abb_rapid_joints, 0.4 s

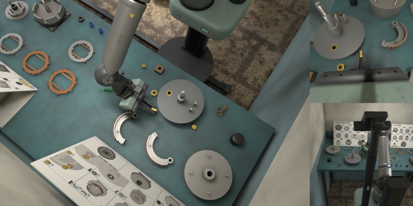R joints 1 47 2 87 -134 -66 -128, 599 151 36, -14 68 -72, 98 20 0, 7. Torso joints 485. Camera 811 318 863, -27 -19 -94, -58 81 0
MoveAbsJ [1.4,46.9,2.1,86.6,-133.8,-66.0,-128.4], vmax, fine, tool0;
g_MoveTo 7.0;
Set_torso [485.3];

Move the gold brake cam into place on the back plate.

MoveAbsJ [1.4,45.7,1.9,86.6,-134.1,-67.0,-127.5], vmax, fine, tool0;
g_MoveTo 0.0;
